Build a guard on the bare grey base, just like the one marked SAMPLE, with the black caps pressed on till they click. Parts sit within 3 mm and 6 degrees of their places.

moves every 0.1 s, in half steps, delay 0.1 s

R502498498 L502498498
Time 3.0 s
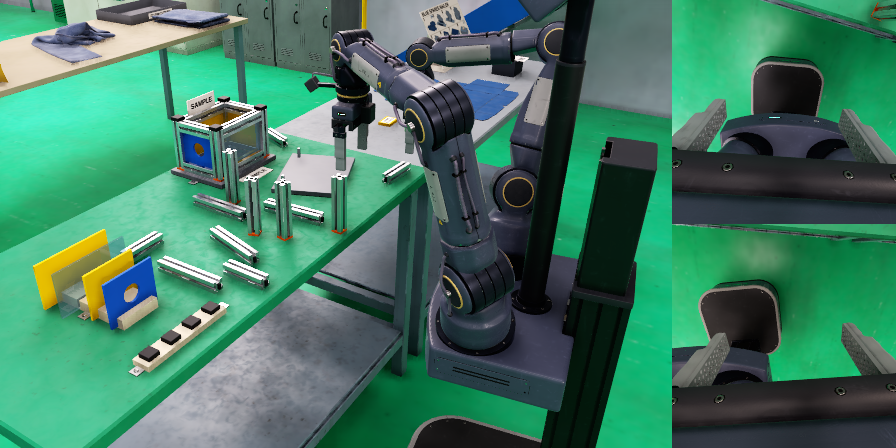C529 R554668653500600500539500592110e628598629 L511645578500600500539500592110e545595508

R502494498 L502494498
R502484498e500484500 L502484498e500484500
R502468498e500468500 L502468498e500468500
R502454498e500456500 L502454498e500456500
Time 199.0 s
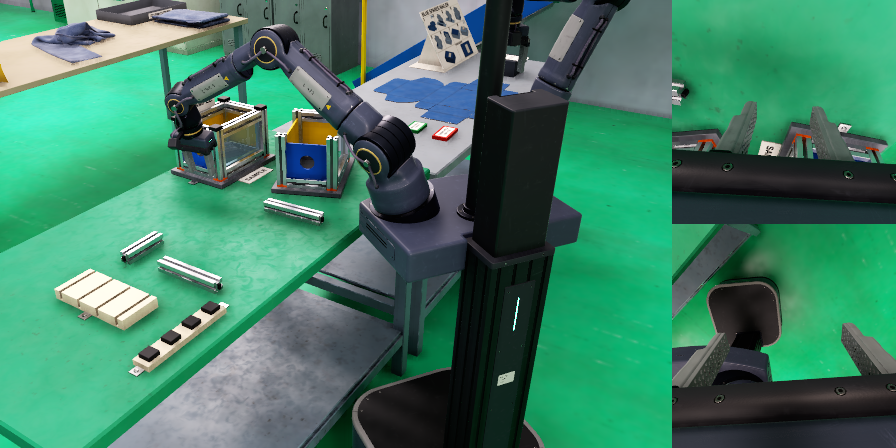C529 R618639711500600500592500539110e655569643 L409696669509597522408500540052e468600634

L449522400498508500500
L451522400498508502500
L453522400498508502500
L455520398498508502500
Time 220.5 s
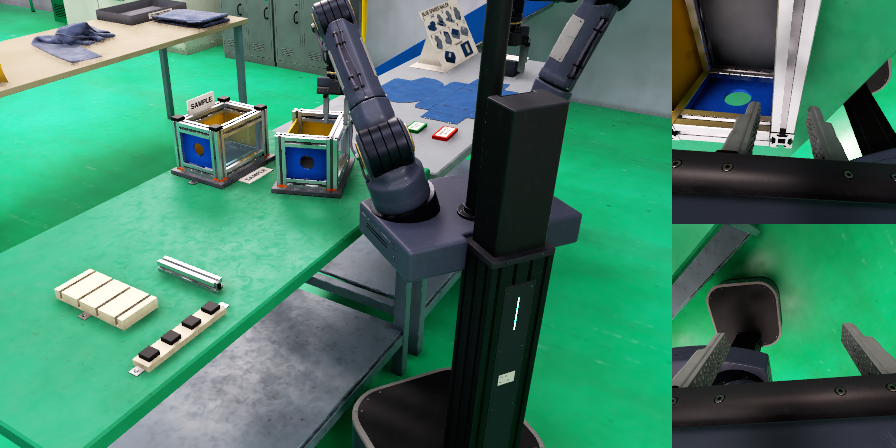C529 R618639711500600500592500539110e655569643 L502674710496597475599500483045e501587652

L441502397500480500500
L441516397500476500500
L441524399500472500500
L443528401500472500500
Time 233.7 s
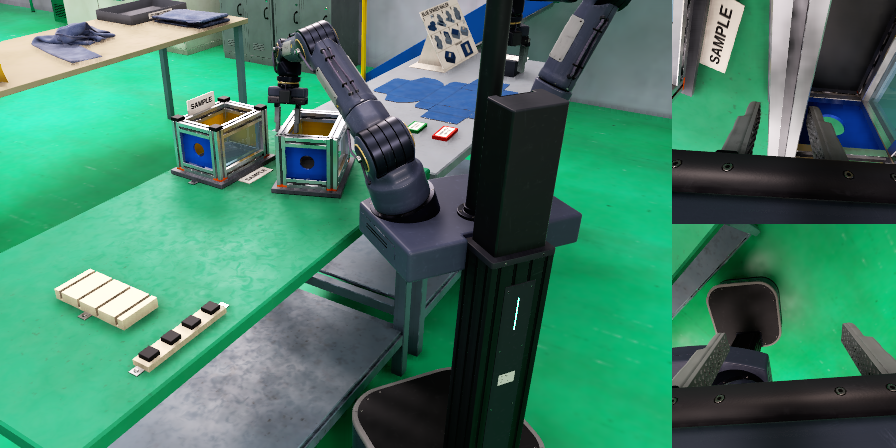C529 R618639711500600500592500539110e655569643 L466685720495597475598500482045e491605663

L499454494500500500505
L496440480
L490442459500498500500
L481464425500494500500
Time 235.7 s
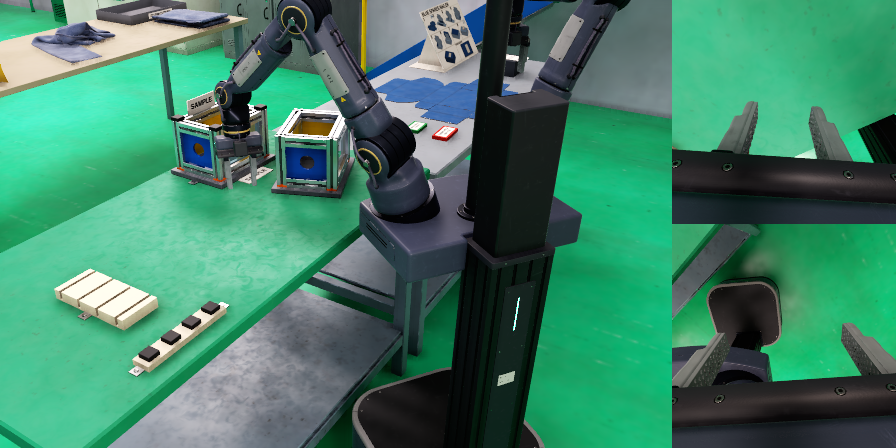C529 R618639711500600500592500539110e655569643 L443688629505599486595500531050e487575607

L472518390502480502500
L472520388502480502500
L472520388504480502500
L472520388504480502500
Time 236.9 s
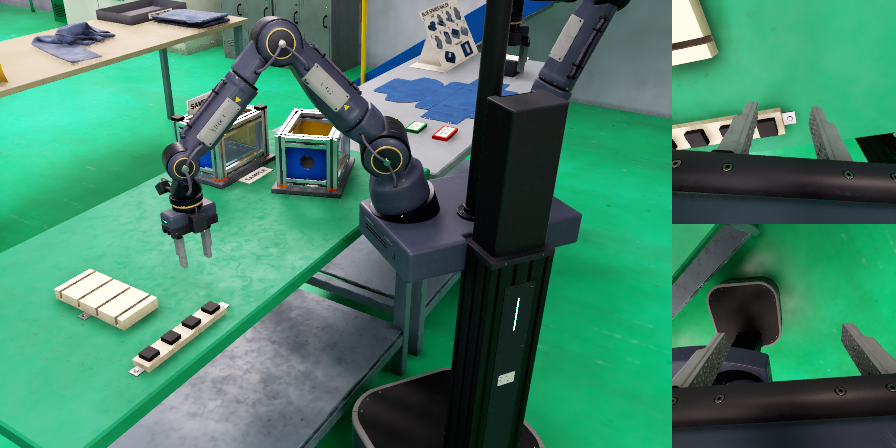C529 R618639711500600500592500539110e655569643 L425701561504600496573500568050e473586591

L472520390502480504500
L472520388502480504500
L472520388502480504500
L473518392502482504500
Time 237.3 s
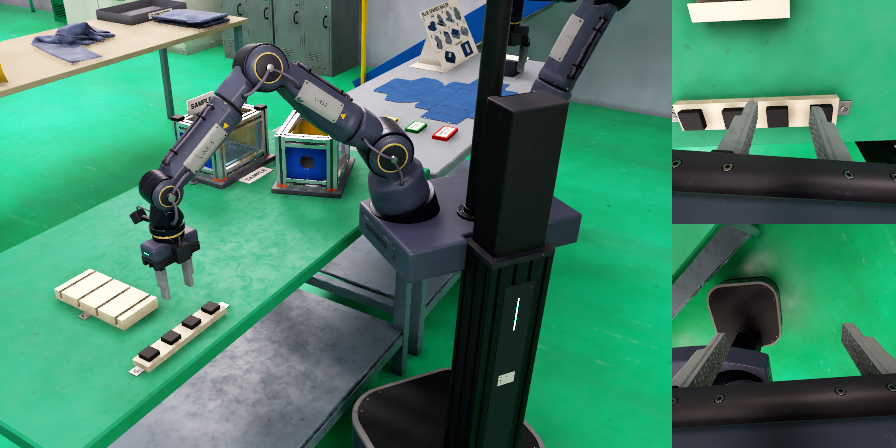C529 R618639711500600500592500539110e655569643 L419705539502600499563500578050e465597581

L473518392500484504500
L473520394500488504500
L476522404500492502500
L484524431500496502500
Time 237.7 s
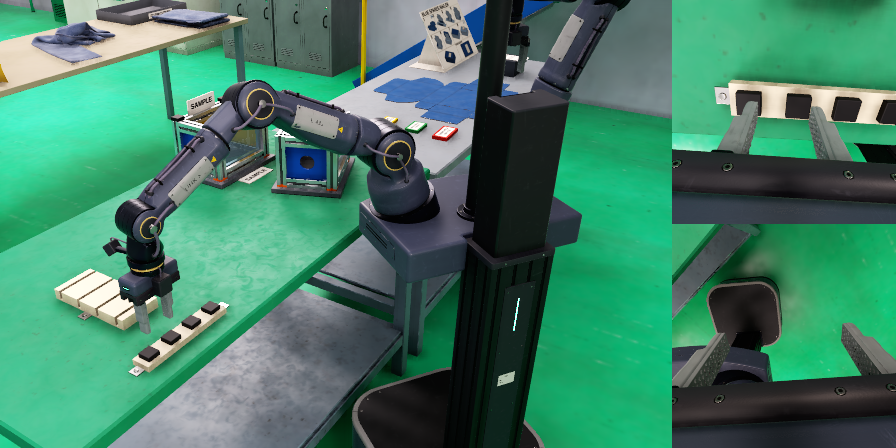C529 R618639711500600500592500539110e655569643 L412710514501600500554499584050e460616564

L490524457
L496514482
L499504494
hold
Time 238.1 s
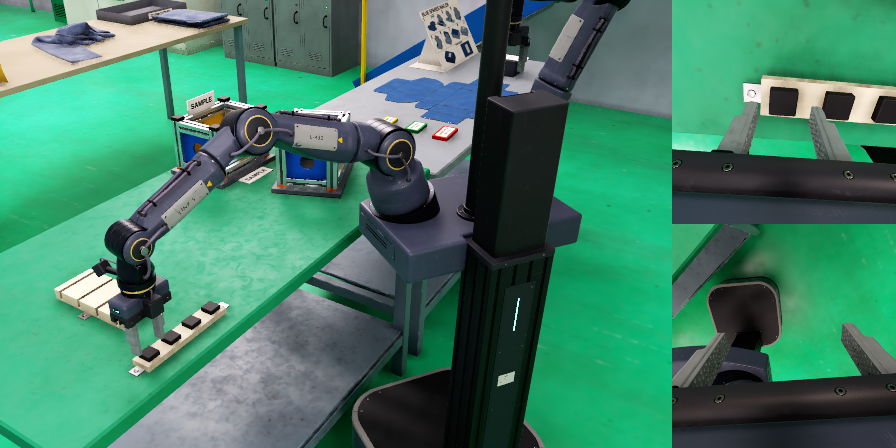C529 R618639711500600500592500539110e655569643 L411713508500600500553500584050e460623560

hold
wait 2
L502498504
L504496504
hold
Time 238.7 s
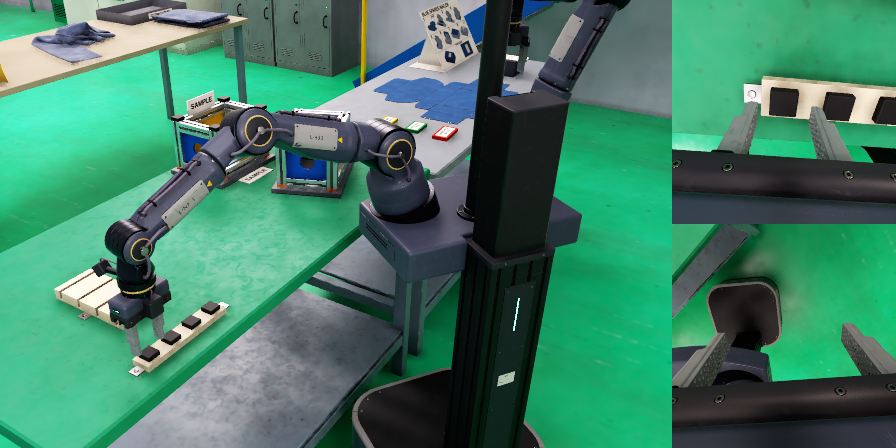C529 R618639711500600500592500539110e655569643 L411714509500600500553500585050e460623560

hold
hold
L498512500
L498526500
L498532500
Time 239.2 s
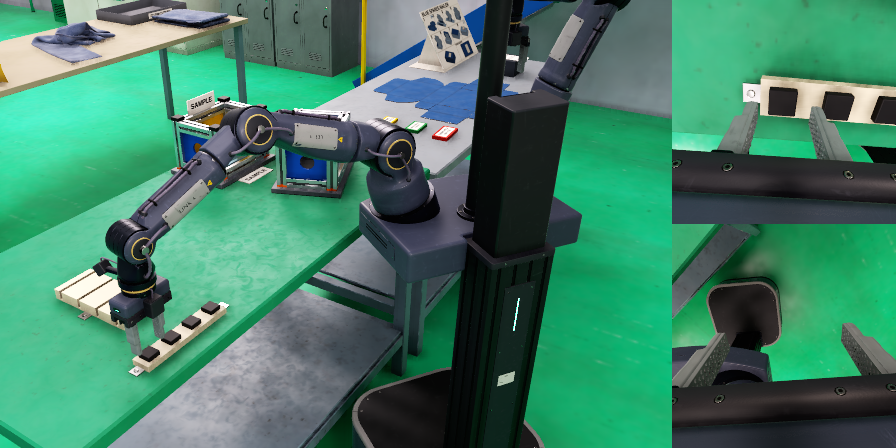C529 R618639711500600500592500539110e655569643 L411714509500600500553500584050e460623560

L500524500500502500500
L502512500
L502502500500500500500
L502498500
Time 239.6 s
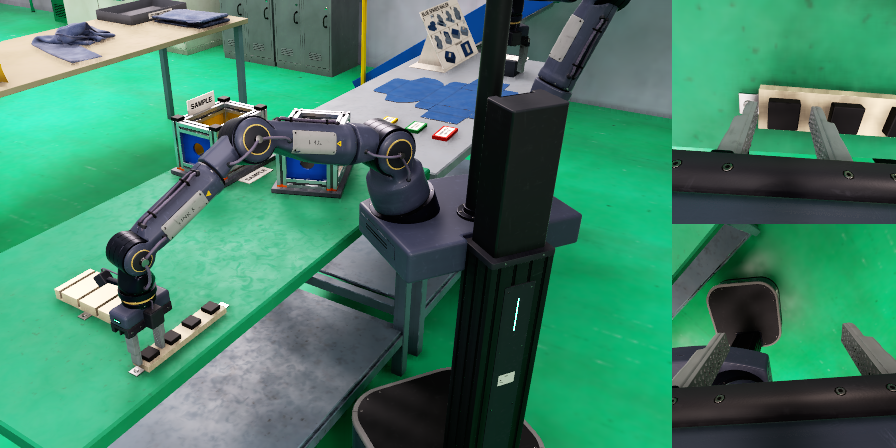C529 R618639711500600500592500539110e655569643 L410720509500600500554500584050e459627559

L502498502500500500470
hold
hold
L502498500
hold
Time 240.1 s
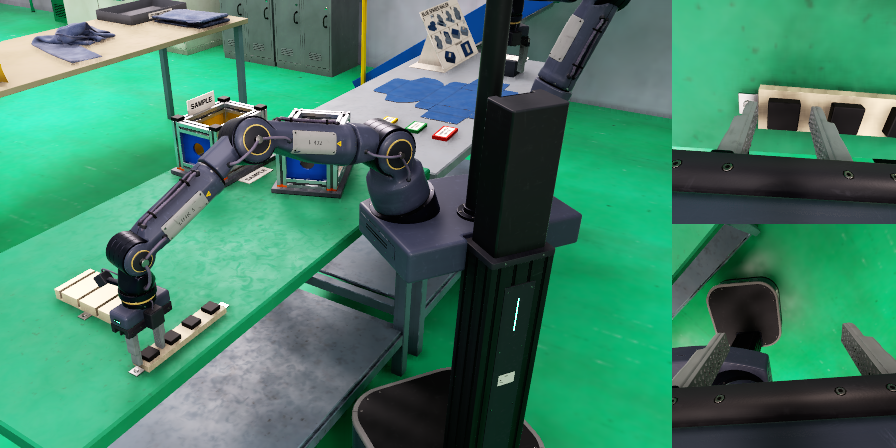C529 R618639711500600500592500539110e655569643 L410720509500600500554500584045e459627559

hold
L502496500
L502482502
L502464504
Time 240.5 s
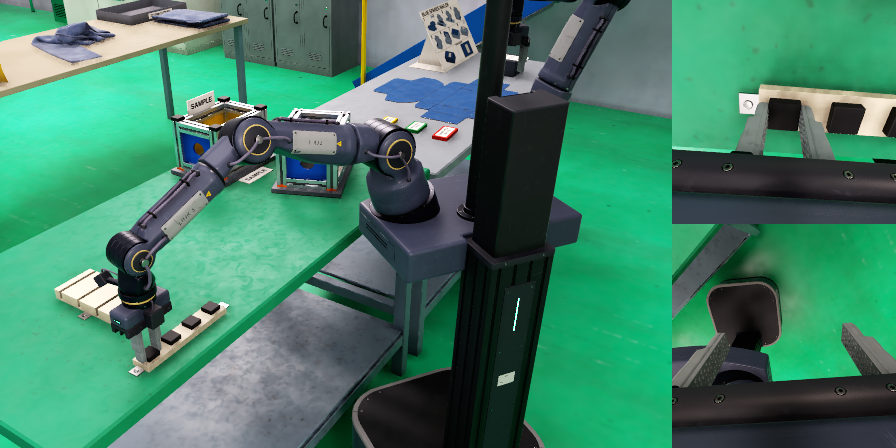C529 R618639711500600500592500539110e655569643 L410720509500600500554500584029e459627559

L506444520
L513438537500502500500
L517442553500506500500
L517454561500506500500
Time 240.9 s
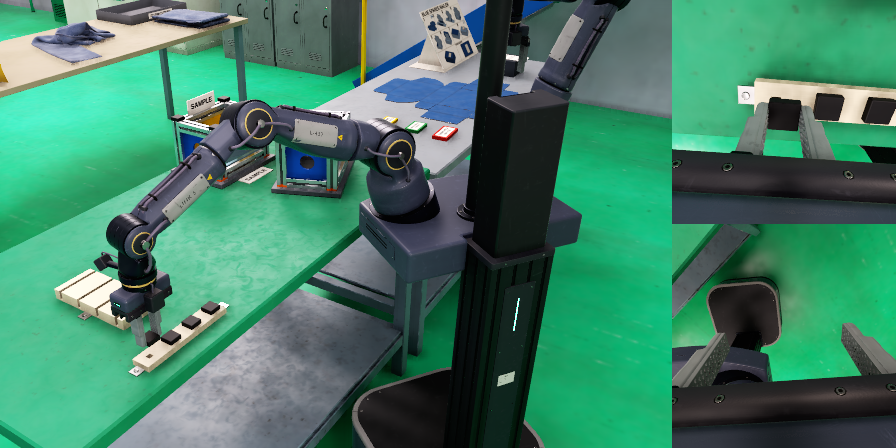C529 R618639711500600500592500539110e655569643 L411710512500600500554500584029e460618563

L515472553500506500500
L511482539
L510490521500504498500
hold
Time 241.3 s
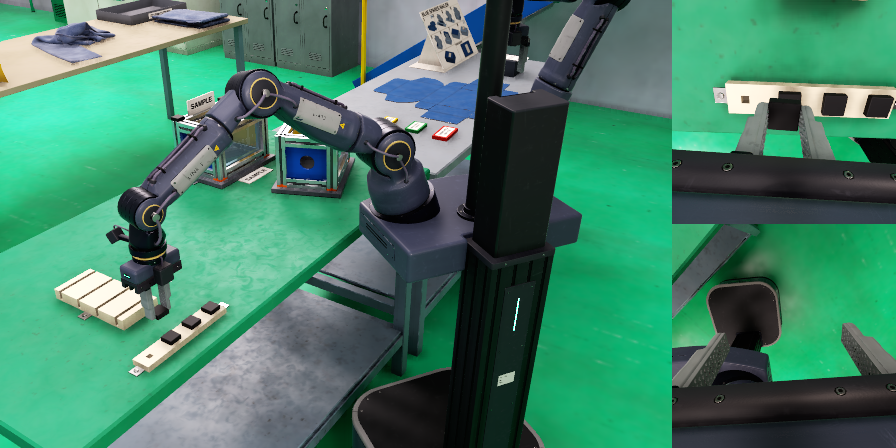C529 R618639711500600500592500539110e655569643 L414704523500600500558500582029e463606570

L502498500
hold
L502498502
L508492519500504502500
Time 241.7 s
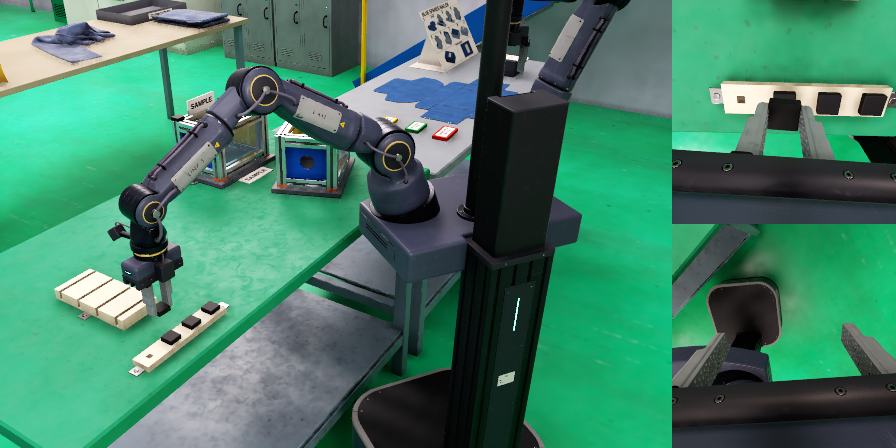C529 R618639711500600500592500539110e655569643 L414703523501600500559500581029e463605571

L514486543500508502500
L520478573500512500500
L526476592500518498500
L529474606500520500500
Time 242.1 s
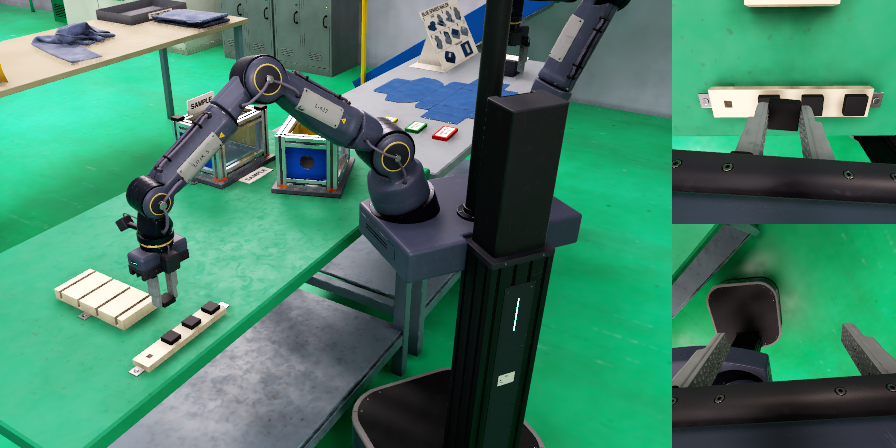C529 R618639711500600500592500539110e655569643 L417701534500600500564500577029e467596578

L532474610502522500500
L532474614502522500500
L532476610500522498500
L532476610500520498500
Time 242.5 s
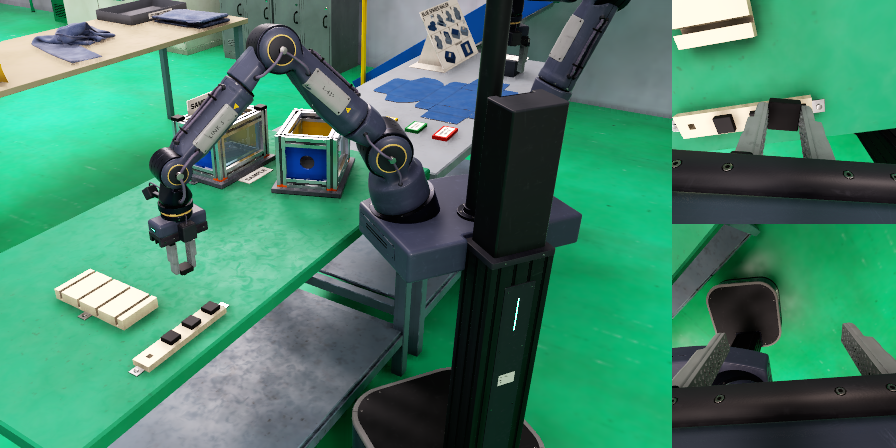C529 R618639711500600500592500539110e655569643 L423696557500600500575500566029e475584587

L532476610502520500500
L532476610502522500500
L534476610500522500500
L532476610500522500500
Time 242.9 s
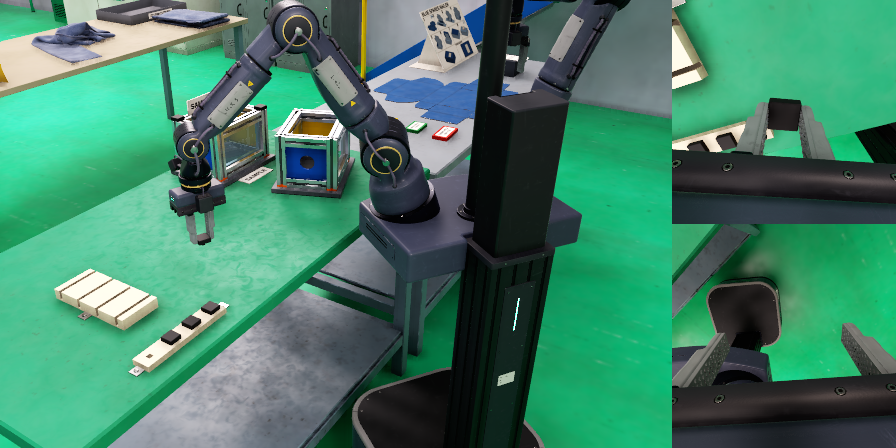C529 R618639711500600500592500539110e655569643 L429692577500600500583500556029e483578591

L532474612500522500500
L532476610500522498500
L531476608502520498500
L532476612502522500500
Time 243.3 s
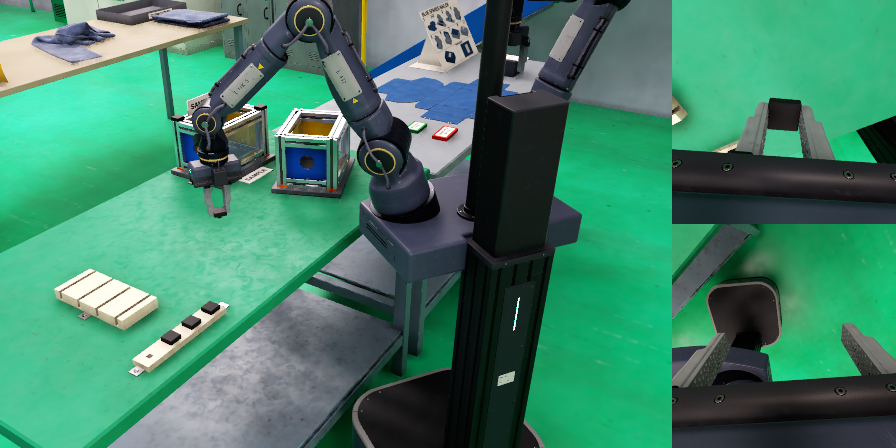C529 R618639711500600500592500539110e655569643 L435687599500600499591501542029e490573594

L532476610500522500500
L532476612500522500500
L532476610502520500500
L532476610502522500500
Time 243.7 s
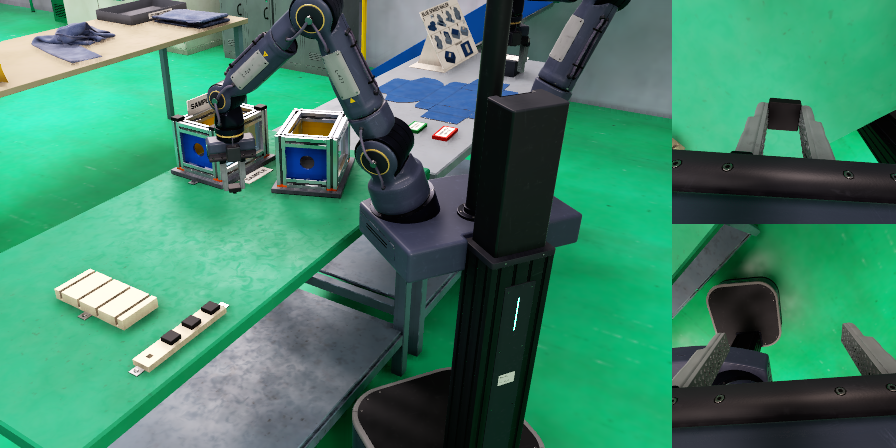C529 R618639711500600500592500539110e655569643 L442681625500600500597500526029e493571596

L532476610500522500500
L532476610500522500500
L532476612502522500500
L529476608502520500500
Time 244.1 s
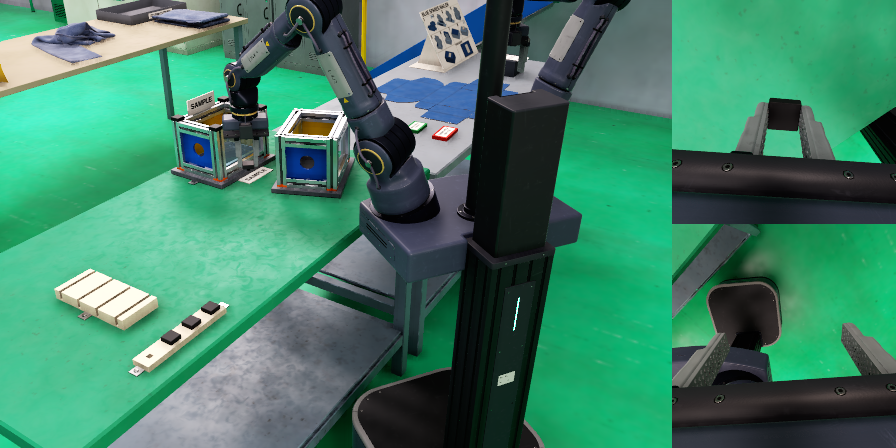C529 R618639711500600500592500539110e655569643 L448677648500600499599500510029e491573602

L532476610500520500500
L532476610500522500500
L532476610502522500500
L532476610502520500500
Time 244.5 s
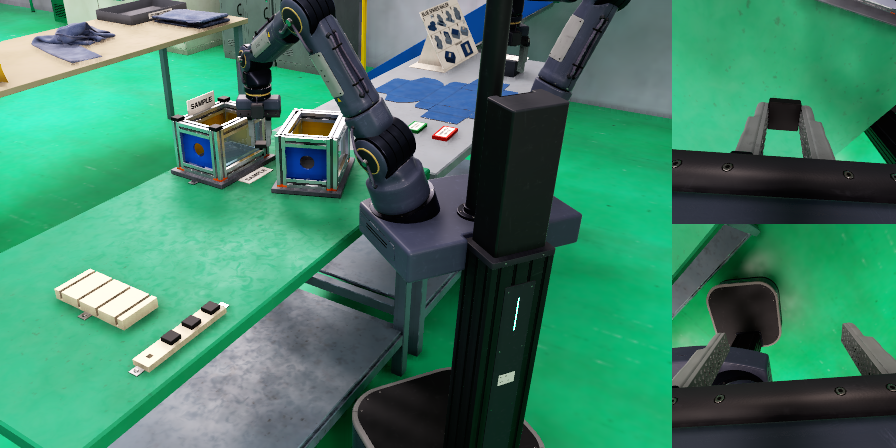C529 R618639711500600500592500539110e655569643 L454672668500600499600500497029e488575609

L532476610500518500500
L529480602500514500500
L526484594502510500500
L522496572
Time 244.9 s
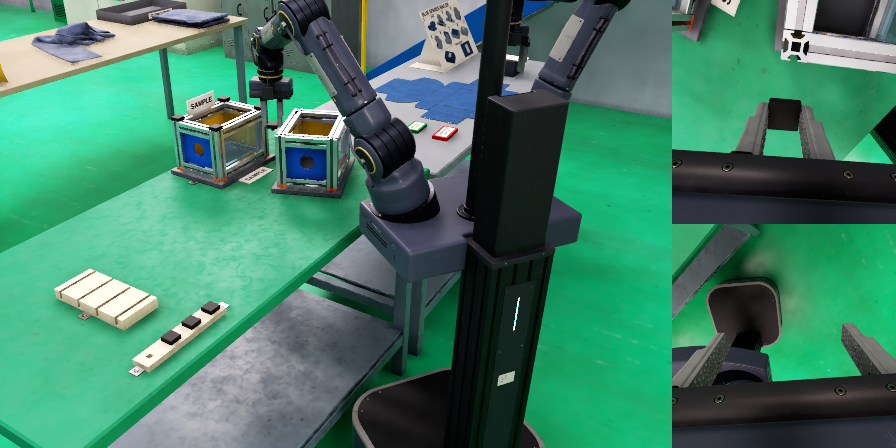C529 R618639711500600500592500539110e655569643 L460668691500600499599500485029e485579623

L514508547
L506508520
L503502506
hold
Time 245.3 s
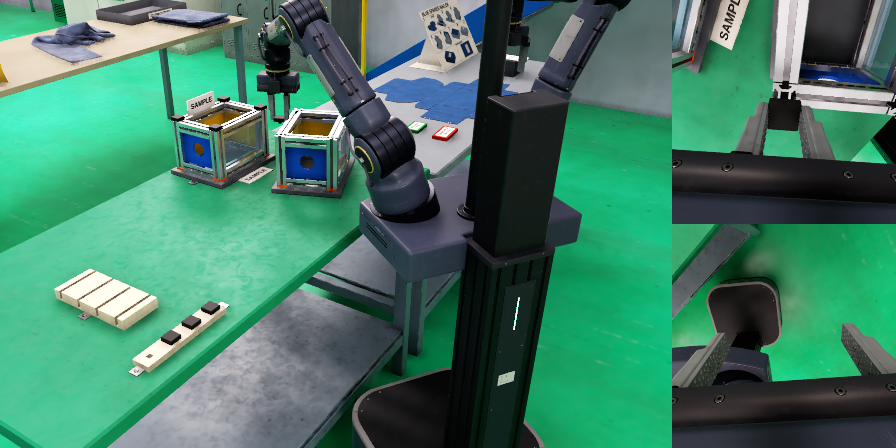C529 R618639711500600500592500539110e655569643 L463668702500600500598500482029e485583631

hold
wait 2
L500500496
L497500494
hold
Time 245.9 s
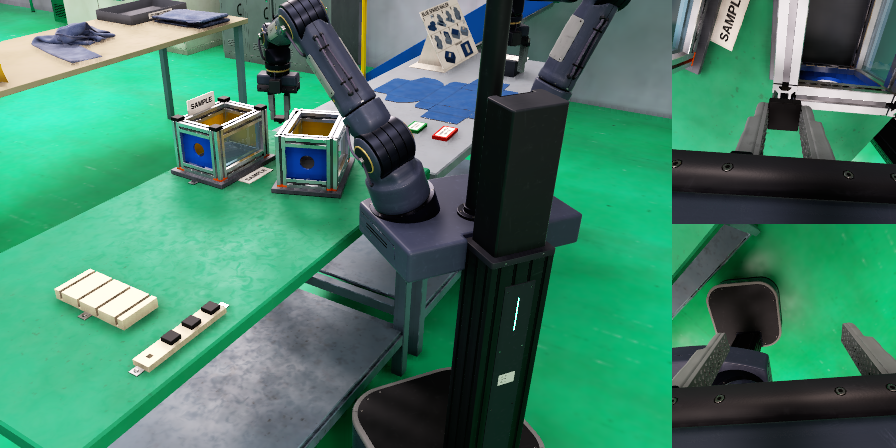C529 R618639711500600500592500539110e655569643 L463669702500600500598500483029e485583631

hold
hold
L504518498
L506534497
L504542498
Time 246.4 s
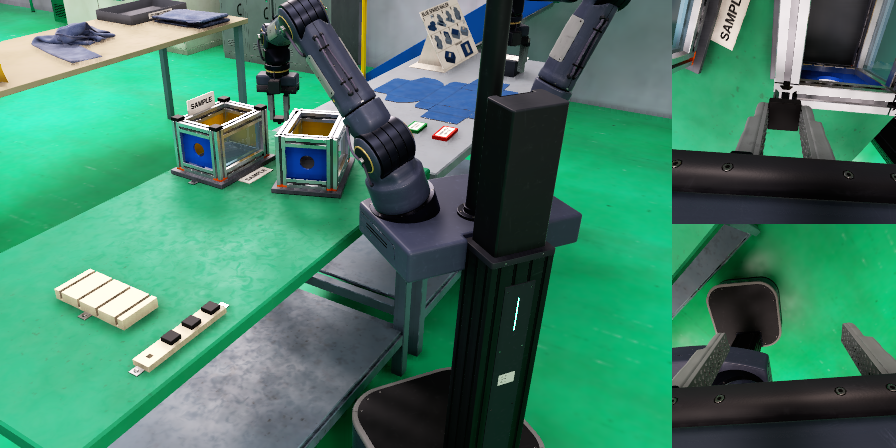C529 R618639711500600500592500539110e655569643 L463670702500600500598500483029e484583631

L500532500
L500526498
L502522498
L502520498
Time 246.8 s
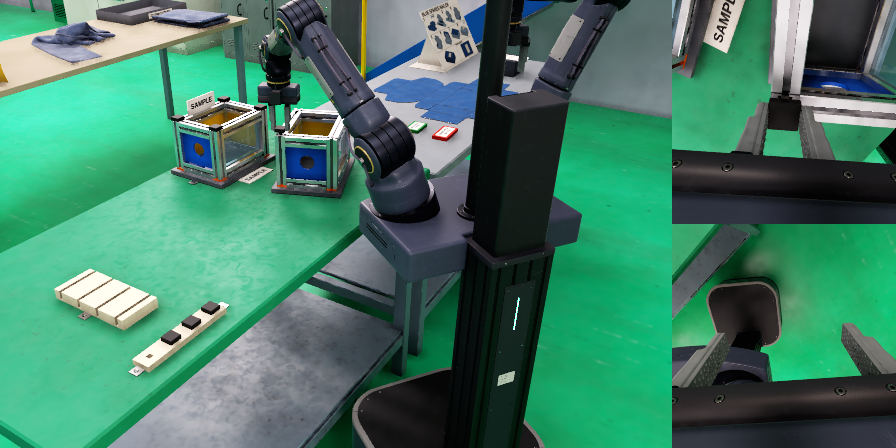C529 R618639711500600500592500539110e655569643 L463678702500600500598500483029e483586634

L500516498
L500514498500502500500
hold
hold
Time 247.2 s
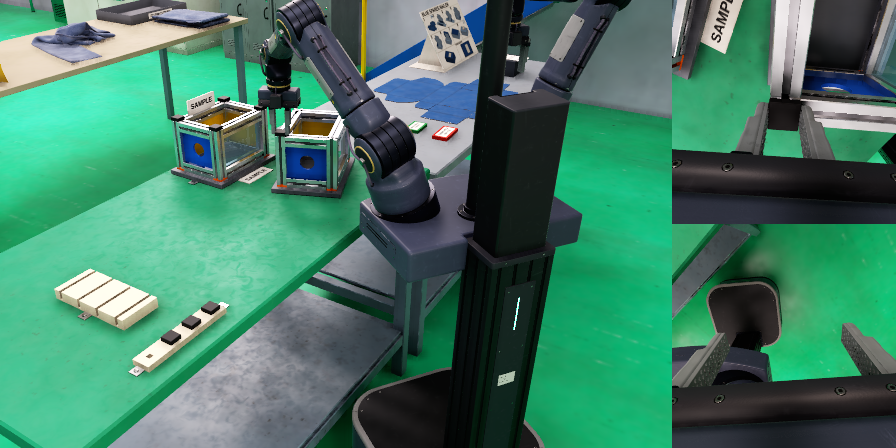C529 R619639711500600500592500539110e655569643 L463679702500600500598500482029e483586634

hold
L502508498
L502502498500500500515
hold
L502500498
hold
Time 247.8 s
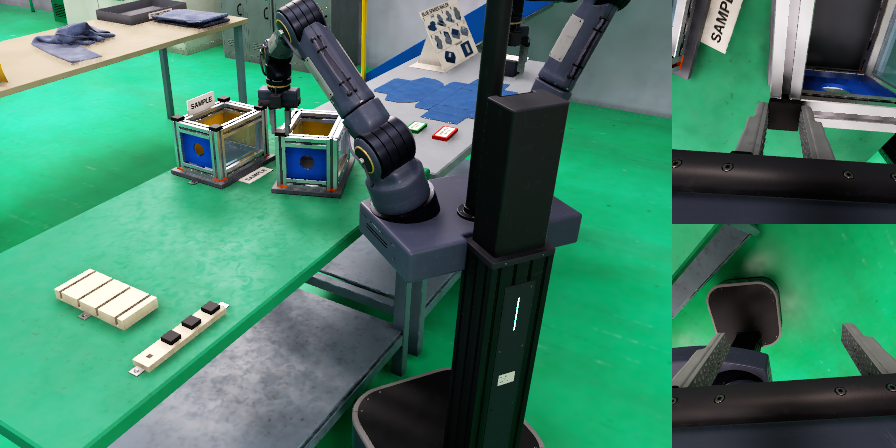C529 R618639711500600500592500539110e655569643 L463679702500600500598500482029e483586634

hold
L500498498
hold
hold
L499480494500500500506
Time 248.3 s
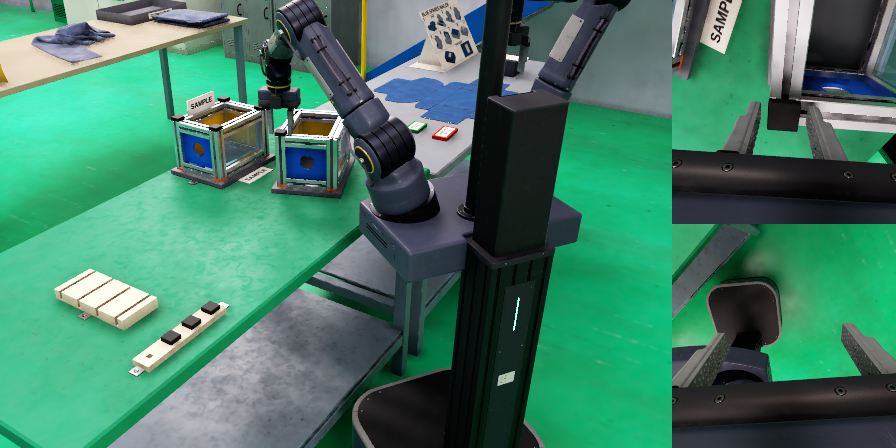C529 R618639711500600500592500539110e655569643 L463679702500600500598500482044e483586634

L499464484
L492472453500498500500
L485496419500494500500
L477512398500488500500
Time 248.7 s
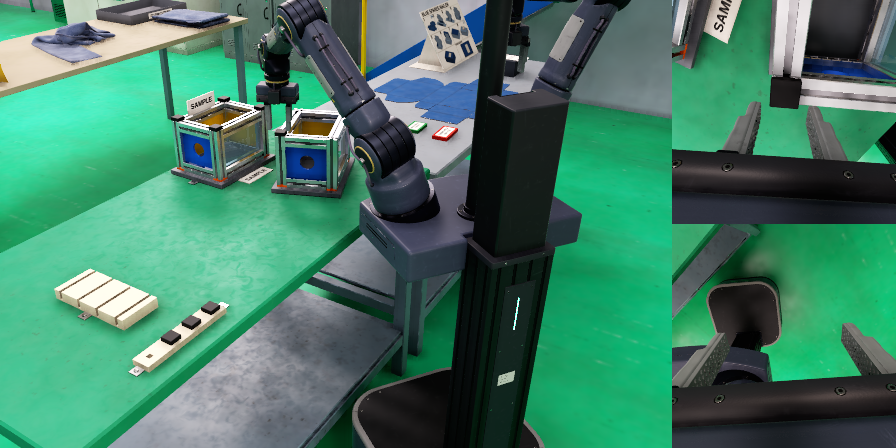C529 R618639711500600500592500539110e655569643 L461675693500600500599500484050e484582626

L477520392500482500500
L477522392500478500500
L479522393500476500500
L479522391500476500500
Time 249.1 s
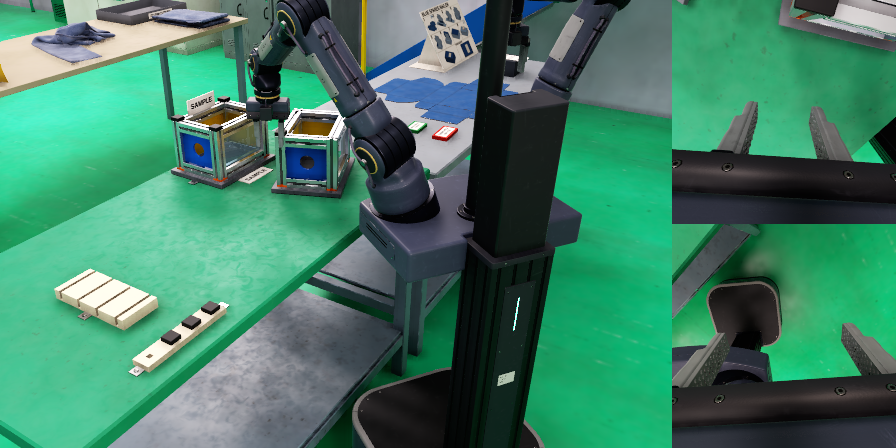C529 R618639711500600500592500539110e655569643 L456680671500600500600500499050e486576613

L479522391500476500500
L476522390500476500500
L476522390500476500500
L478522389500476500500
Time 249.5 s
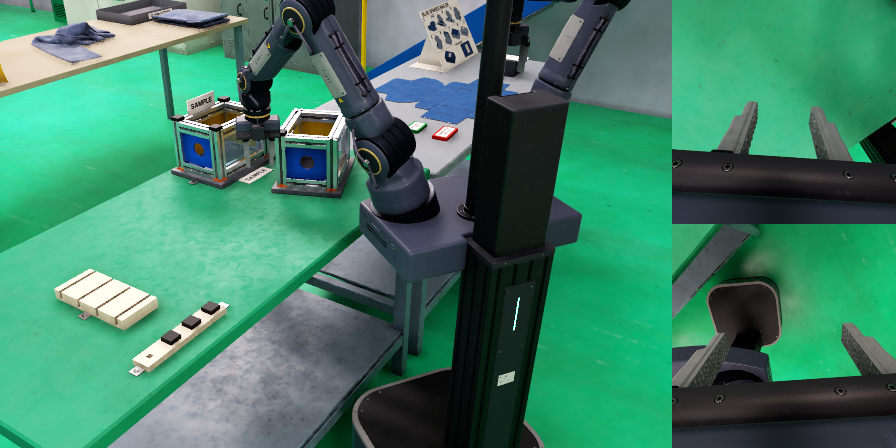C529 R618639711500600500592500539110e655569643 L451685649500600501599500516050e489574603

L479522393498476500500
L479524391498474500500
L478524389500474500500
L476522390500476500500
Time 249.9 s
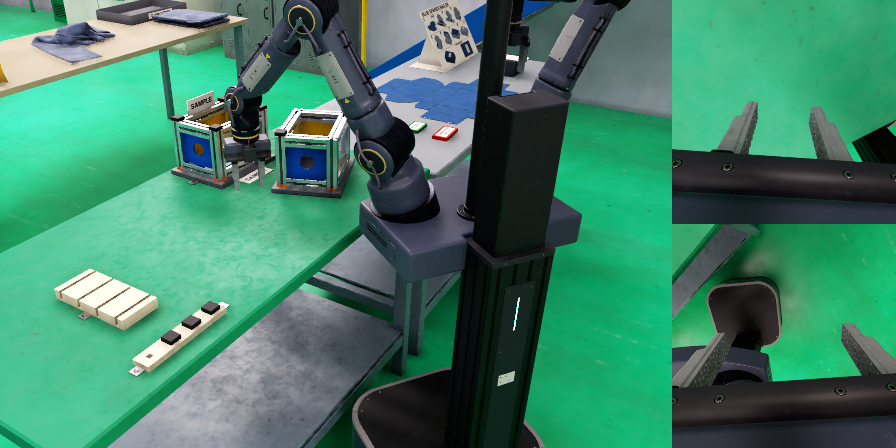C529 R618639711500600500592500539110e655569643 L447690627500600500594500533050e491573598

L476522390500476500500
L477522394500476500500
L479522391500476500500
L479522393498476500500
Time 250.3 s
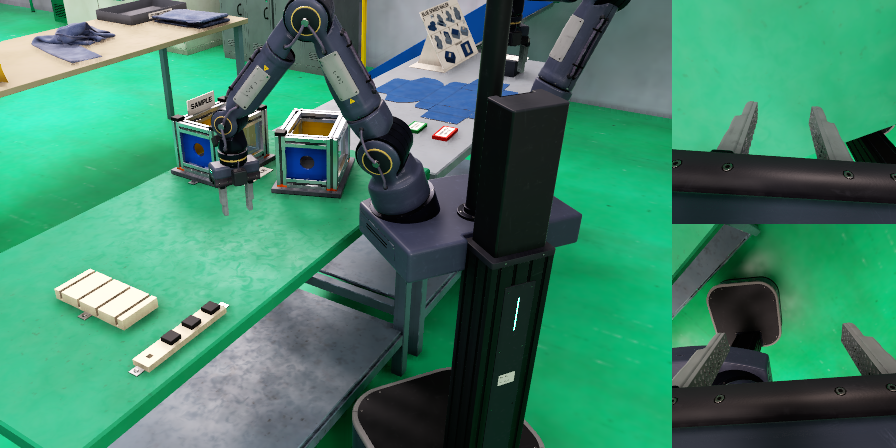C529 R618639711500600500592500539110e655569643 L442694607500600501588500547050e490573596

L479522391498476500500
L476524390500474500500
L477522392500476502500
L479522393500476502500e467526471
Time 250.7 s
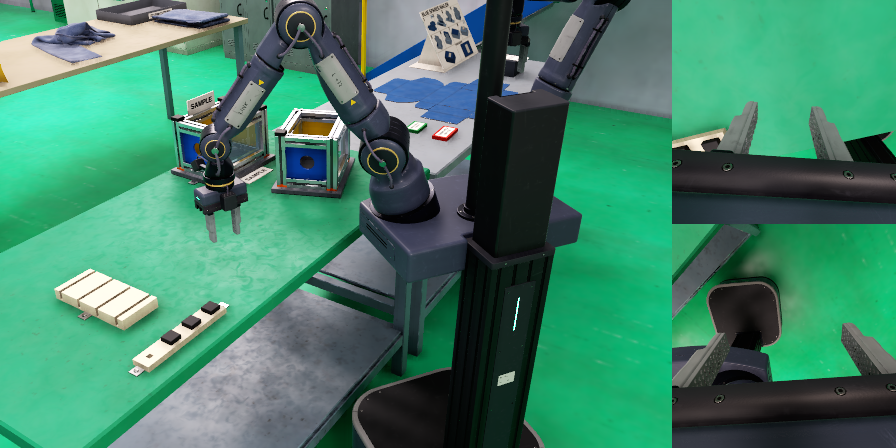C529 R618639711500600500592500539110e655569643 L438699585500600501578499562050e484577593

L479522391498476500500
L479522393498476500500
L479524393500476500500
L479522391500476502500
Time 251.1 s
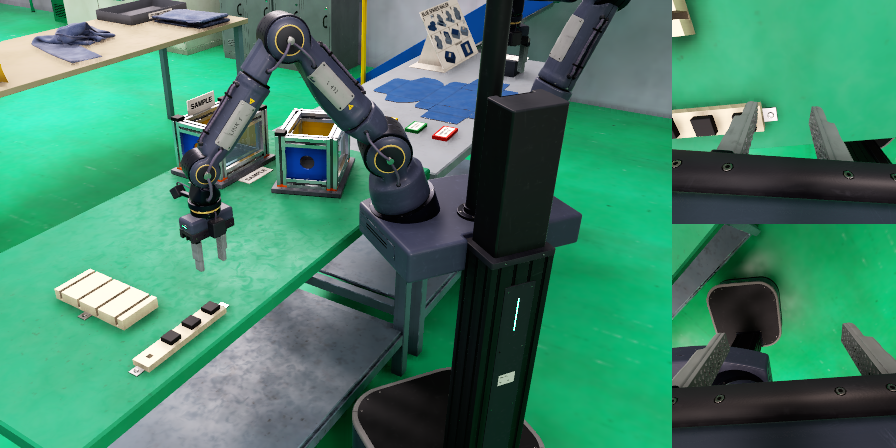C529 R618639711500600500592500539110e655569643 L433704563500600500567500575050e477583587

L479522393500478500500
L479524397500482500500
L480526407498488500500
L486526433498494502500
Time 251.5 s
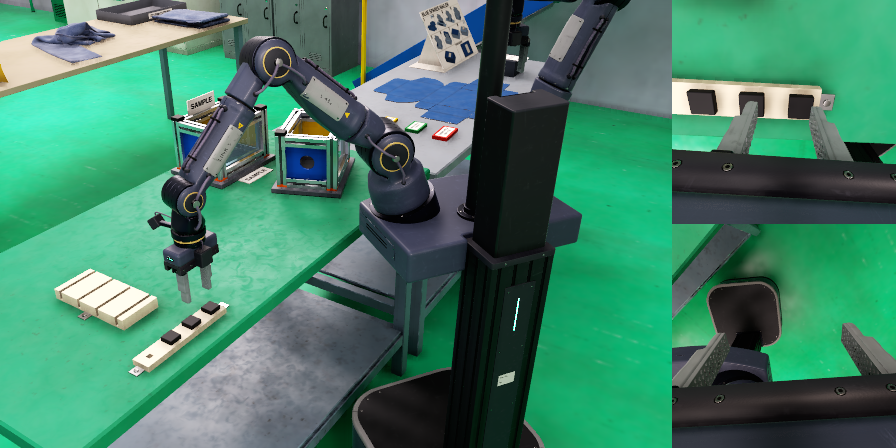C529 R618639711500600500592500539110e655569643 L428710539500600500555499584050e468595576

L492526459
L498516482
hold
hold
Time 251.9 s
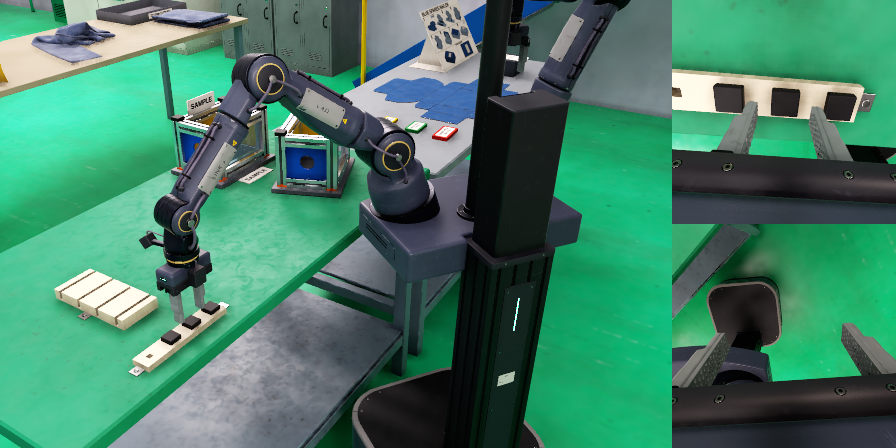C529 R618639711500600500592500539110e655569643 L426713533500600500554500584050e466600573

hold
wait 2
L502498502
hold
hold
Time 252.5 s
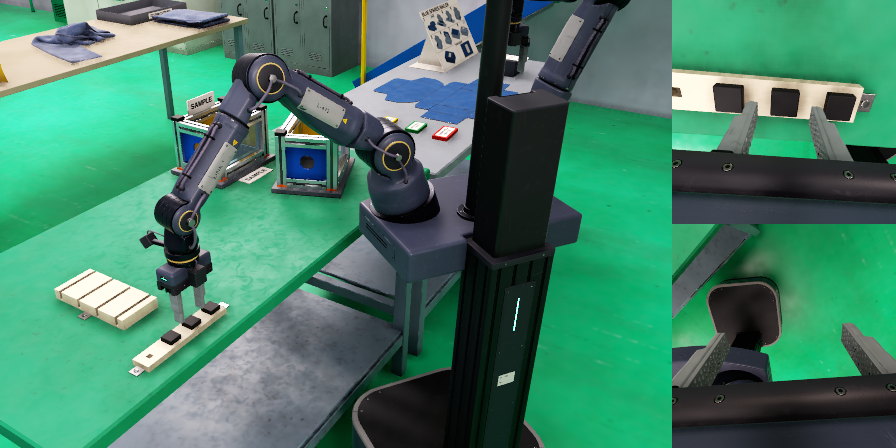C529 R618639711500600500592500539110e655569643 L426713534500600500554500584050e466599573

hold
L502512502
L502526502500498498500
L502532502
L500526500
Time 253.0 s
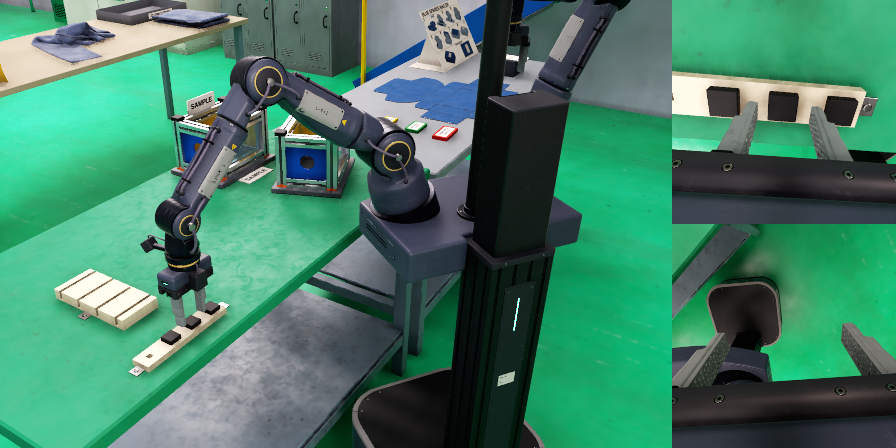C529 R618639711500600500592500539110e655569643 L427717534501600500553500585050e465601572

L502514500
hold
L502498500
L502498500500500500470
hold
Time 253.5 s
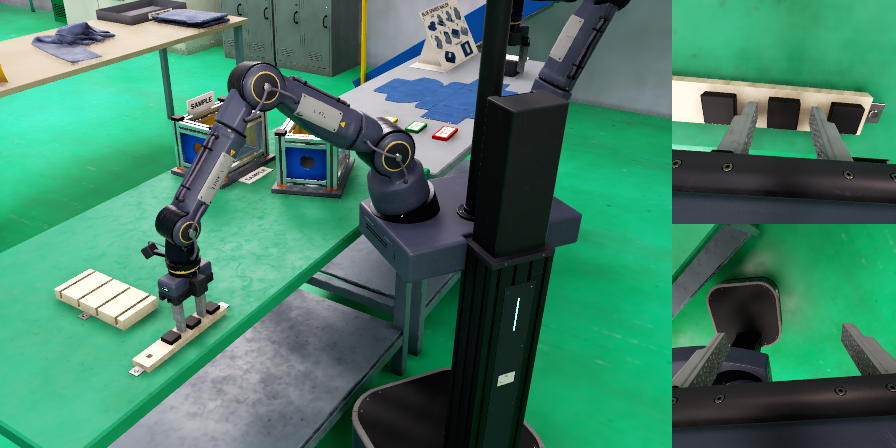C529 R618639711500600500592500539110e655569643 L427720534501600500553500585050e464603572

hold
hold
hold
hold
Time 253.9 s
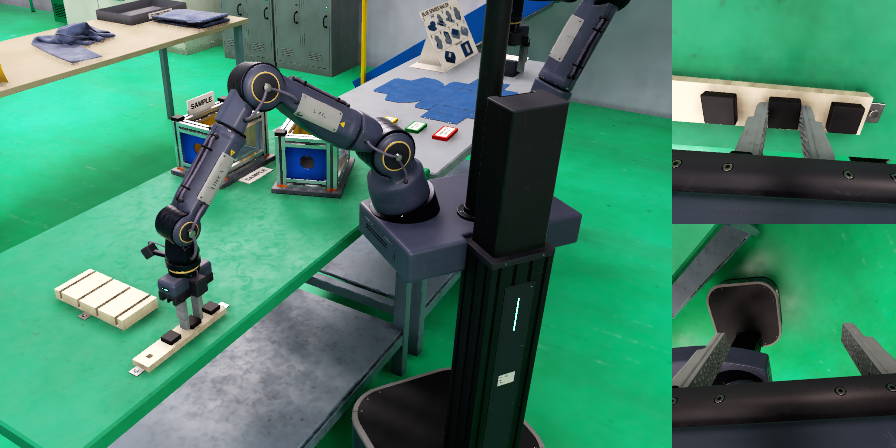C529 R618639711500600500592500539110e655569643 L427720534501600500553500585029e464603572

L502496500
L502484500
L502466504
L508448517500502500500
L517438533500504500500
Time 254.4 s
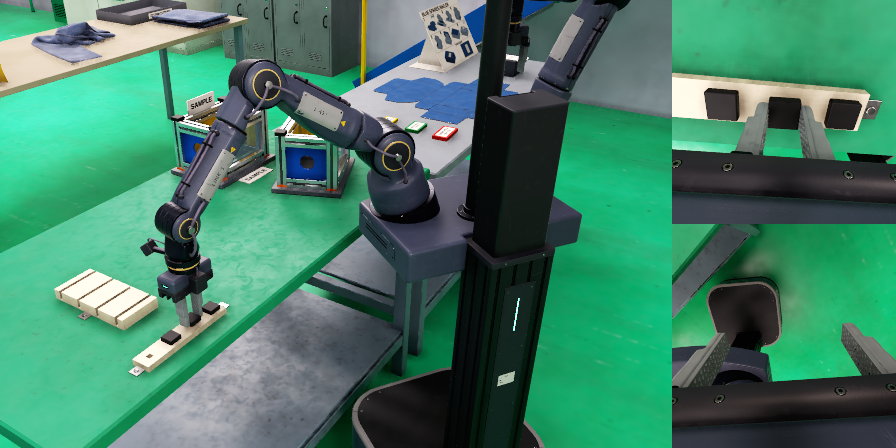C529 R618639711500600500592500539110e655569643 L427717534501600500553500585029e465601573

L522442546502506500500
L527454552502506500500
L522470546500506500500
L517482533500506500500
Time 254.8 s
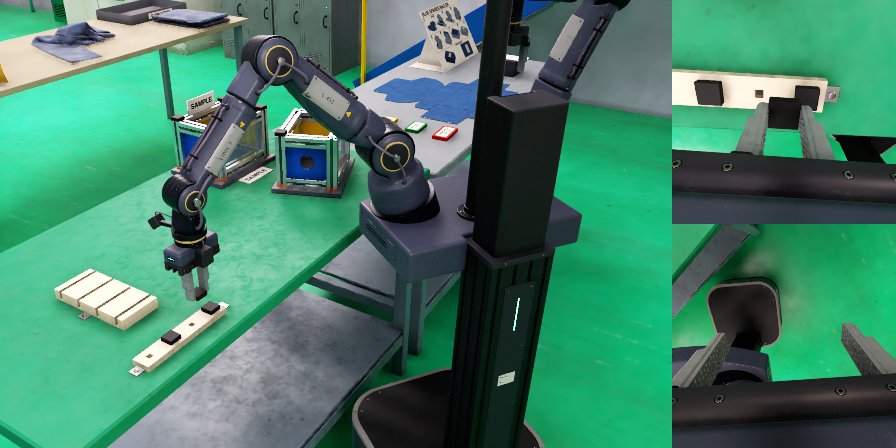C529 R618639711500600500592500539110e655569643 L431705544500600500557500582029e473589580

L510490517
hold
hold
hold
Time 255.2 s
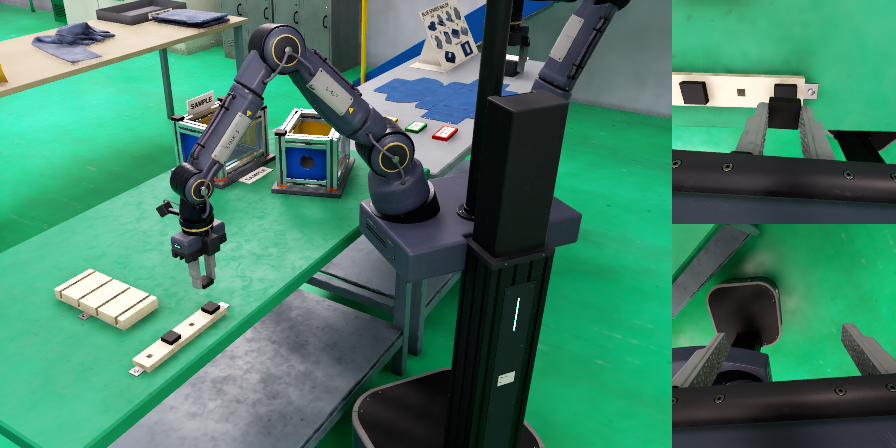C529 R618639711500600500592500539110e655569643 L433703547500600500558499581029e474587581

hold
L510492519500506500500
L520484540500510500500
L532476569500516500500
L542472587500520500500
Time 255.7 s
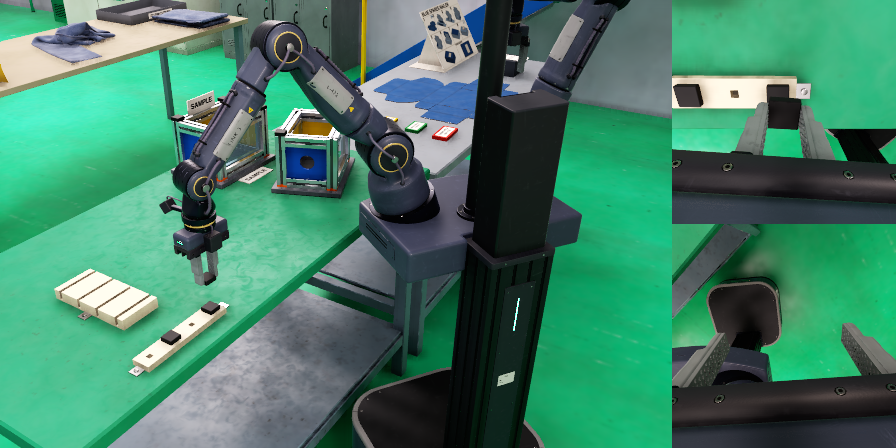C529 R618639711500600500592500539110e655569643 L434702551500600500561499579029e476585582

L547472598500524500500
L549472606500524500500
L549474606500524500500
L549474602502524500500
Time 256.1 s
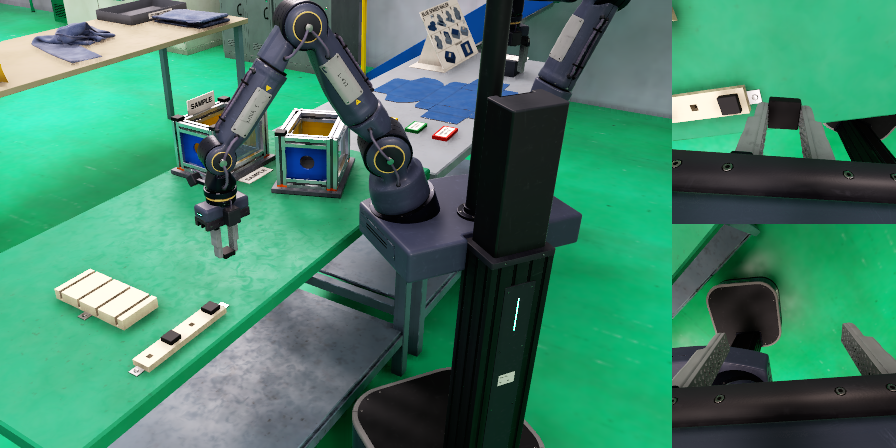C529 R618639711500600500592500539110e655569643 L443696570500600500573500568029e487576588

L549472602502524500500
L549472604500524498500
L549474604500524498500
L549474606500526500500
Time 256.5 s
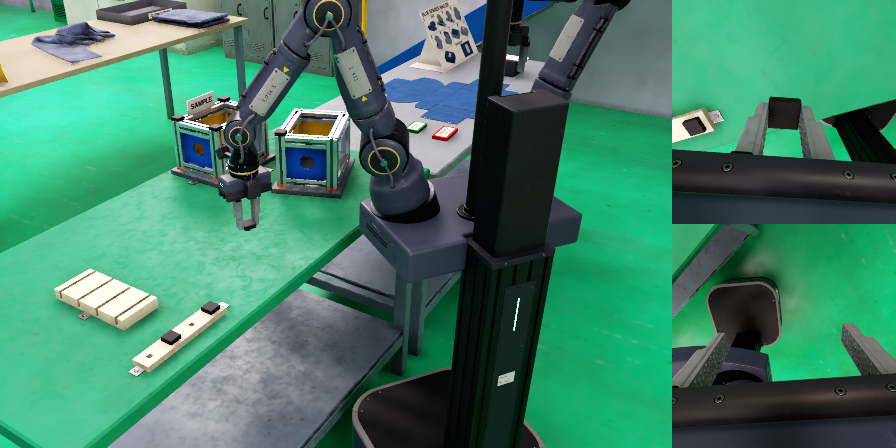C529 R618639711500600500592500539110e655569643 L453691592500600500583500555029e499569590

L549472604502526500500
L549472604502524500500
L549474604502524498500
L549474606502524498500
